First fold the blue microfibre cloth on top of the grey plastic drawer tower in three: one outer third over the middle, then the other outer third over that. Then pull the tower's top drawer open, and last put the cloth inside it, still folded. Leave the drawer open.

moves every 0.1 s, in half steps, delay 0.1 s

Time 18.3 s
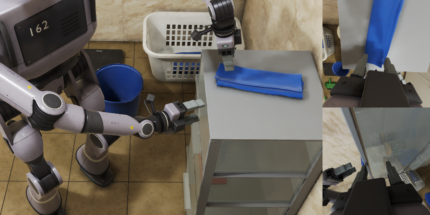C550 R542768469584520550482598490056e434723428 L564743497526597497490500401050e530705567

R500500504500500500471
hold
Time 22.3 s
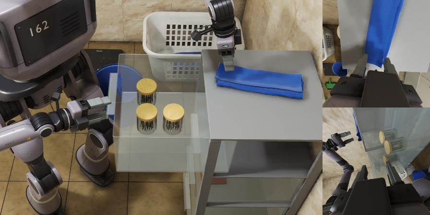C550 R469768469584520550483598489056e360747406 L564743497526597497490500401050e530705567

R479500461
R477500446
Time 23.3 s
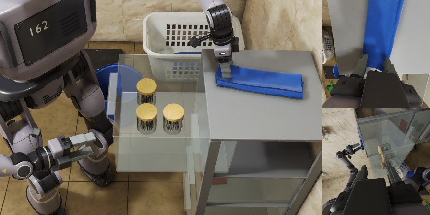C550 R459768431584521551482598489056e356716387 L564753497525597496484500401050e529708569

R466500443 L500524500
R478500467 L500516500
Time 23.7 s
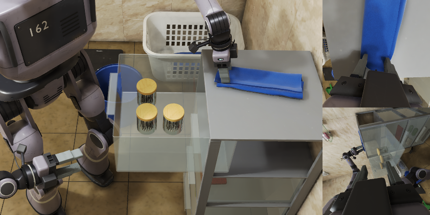C550 R452768419584520551483598489056e352710387 L564757497526596495482499402050e529709569

hold
hold
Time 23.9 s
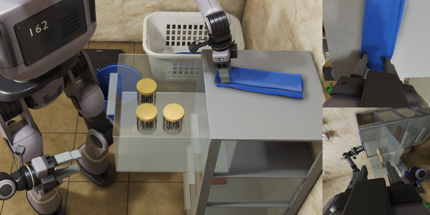C550 R452768418584520551483598489056e351710387 L564757497526596495482500402050e529709569

hold
hold
R503500501
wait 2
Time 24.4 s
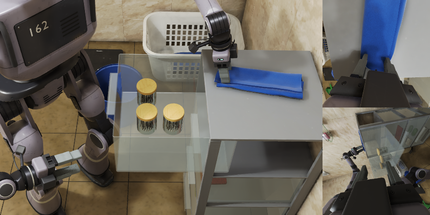C550 R452768418584520551483598489056e352710387 L564757497526596495482499402050e529709569

hold
L498508501501500502490
L497506502501500502490
L496506500501500502490
hold
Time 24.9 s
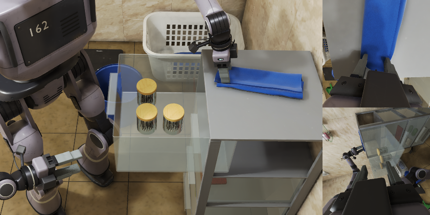C550 R452768418584520551483598489056e352710387 L564757497526597495482500402050e529709569

L496508500500500500490
L494508501500500500490
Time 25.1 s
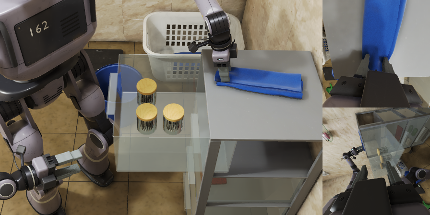C550 R452768418584520551483598489056e352710387 L563757497526597495482500402040e529709569

L494506501501500502490
L494504501501500502490
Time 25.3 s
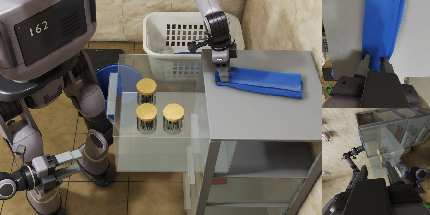C550 R452768418584520551483598489056e352710387 L563757497526596495482499402038e529709569

L492488498502498503490
L487464494500496504490
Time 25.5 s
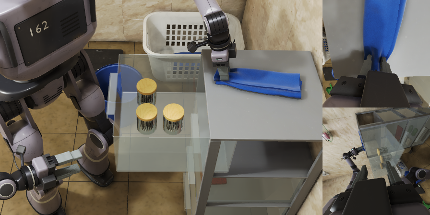C550 R452768418584520551483598489056e352710387 L563757497526596495482500402028e529709569

L482434485500496507490
L476410479500494507491
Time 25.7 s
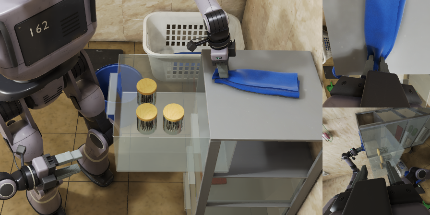C550 R452768418584520551483598489056e352710387 L561754497524597496484500401019e529708568

L471402475501494509493
L468402473501494509493e516464456
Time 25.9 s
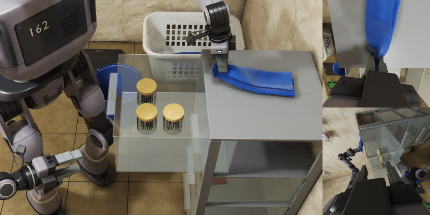C550 R452768418584520551483598489056e352710387 L559745495522597496486499401013e530706566

L464404466502492511494e516446456
L458406460502492511494e514432452
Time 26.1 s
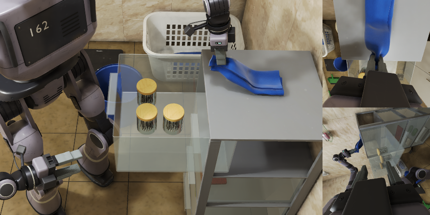C550 R452768418584520551483598489056e352710387 L556734492519598497487499401011e532703561

Re500498500 L455408455502492511494e508428447
L451410452502492511500e503424442
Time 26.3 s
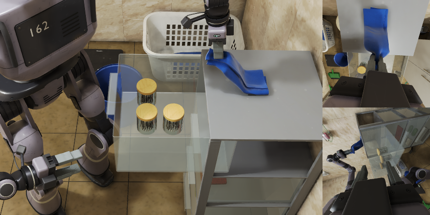C550 R452768418584520551483598489056e352710387 L551724488515599498490499400011e534696556

L449416449502492511500e497424444
L446424444500492512500e490420443
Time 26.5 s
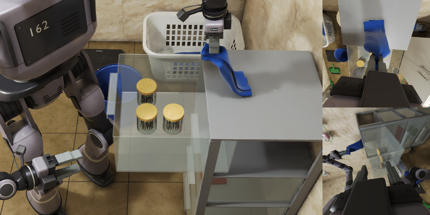C550 R452768418584520551483598489056e352710387 L546715483511599499493500400011e534688550

L443444439499492510500e484424445
L437464433500492507500e479432445
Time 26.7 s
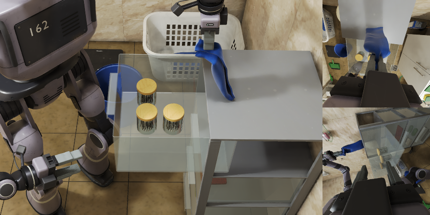C550 R452768418584520551483598489056e352710387 L540706477507600500495500400011e533679544

L437486428500492507500e475440443
L440500431500494507500e476456444
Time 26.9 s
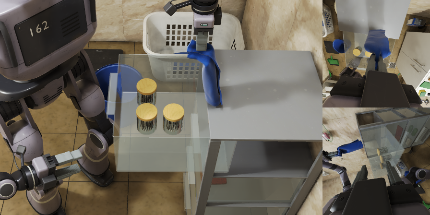C550 R452768418584520551483598489056e352710387 L534702470504600500498500400011e531672538

L451506445499496505500e481478453
L465506460
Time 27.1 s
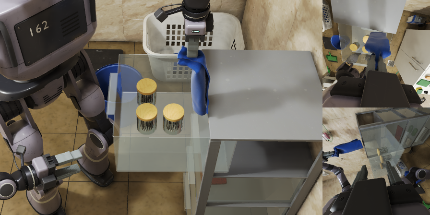C550 R452768418584520551483598489056e352710387 L527702463502600500500500400011e528667532

L481504479499498503500
hold
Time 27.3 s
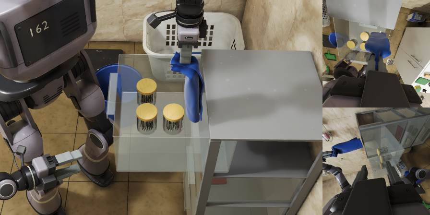C550 R452768418584520551483598489056e352710387 L523703458501600500501500400011e527666528

hold
hold
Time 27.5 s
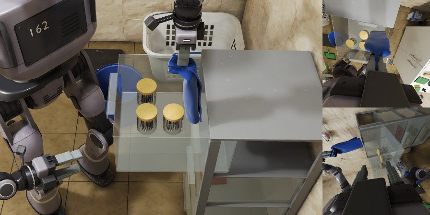C550 R452768418584520551483598489056e352710387 L522703457500600500501500400011e527666527

hold
hold
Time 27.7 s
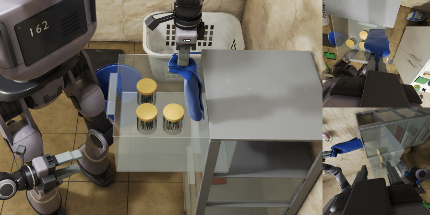C550 R452768418584520551483598489056e352710386 L522703457500600500501500400011e527666527

hold
hold
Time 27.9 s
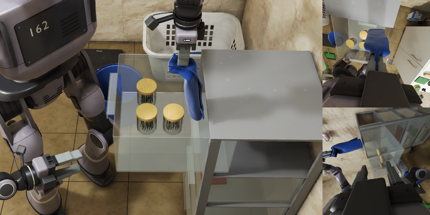C550 R452768418584520551483598489056e352710387 L522703457500600500501500400011e527666527

hold
hold
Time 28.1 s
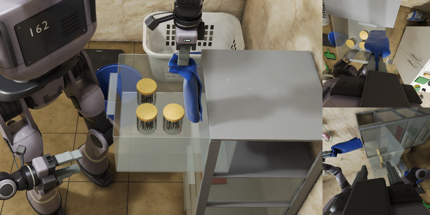C550 R452768418584520551483598489056e352710387 L522703457500600500501500400011e527666527

L500500500500498500500
hold
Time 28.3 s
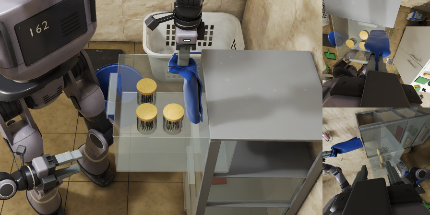C550 R452768418584520551483598489056e352710387 L522703457500600500501500400011e527666527

hold
hold
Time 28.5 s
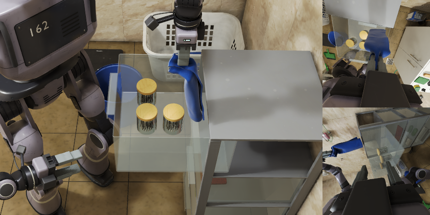C550 R452768418584520551483598489056e352710387 L522703457500600500501500400011e527666527

hold
hold
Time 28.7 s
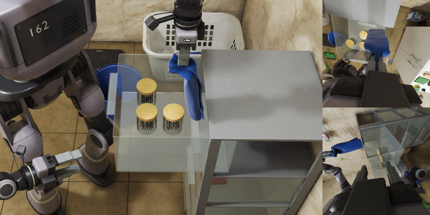C550 R452768418584520551483598489056e352710387 L522703457500600500501500400011e527666527

hold
hold
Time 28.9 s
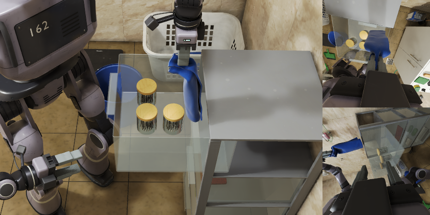C550 R452768418584520551483598489056e352710387 L522703457500600500501500400011e527666527

hold
hold
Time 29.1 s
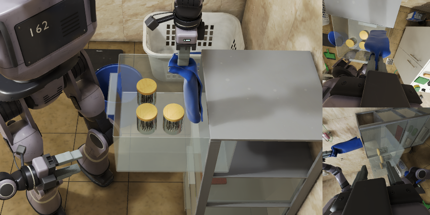C550 R452768418584520551483598489056e352710386 L522703457500600500501500400011e527666527

hold
hold
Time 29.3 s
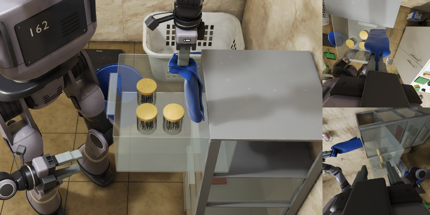C550 R452768418584520551483598489056e352710386 L522703457500600500501500400011e527666527

hold
hold
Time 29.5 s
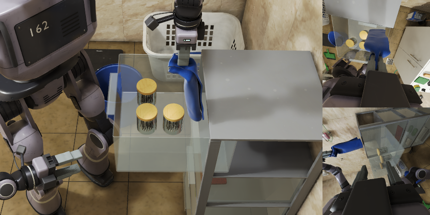C550 R452768418584520551483598489056e352710386 L522703457500600500501500400011e527666527

hold
hold
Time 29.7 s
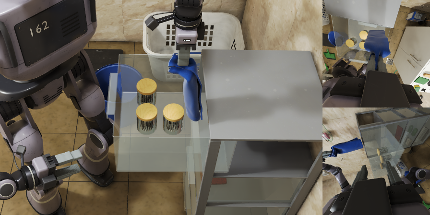C550 R452768418584520551483598489056e352710386 L522703457500600500501500400011e527666527

hold
hold
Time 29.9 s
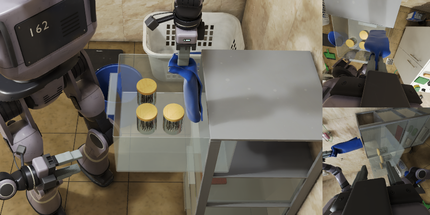C550 R452768418584520551483598489056e352710386 L522703457500600500501500400011e527666527

hold
hold
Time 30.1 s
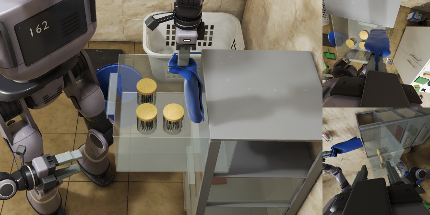C550 R452768418584520551483598489056e352710386 L522703457500600500501500400011e527666527

hold
hold
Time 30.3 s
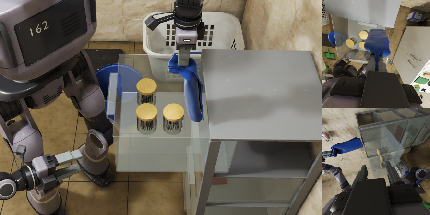C550 R452768418584520551483598489056e352710386 L522703457500600500501500400011e527666527

hold
hold
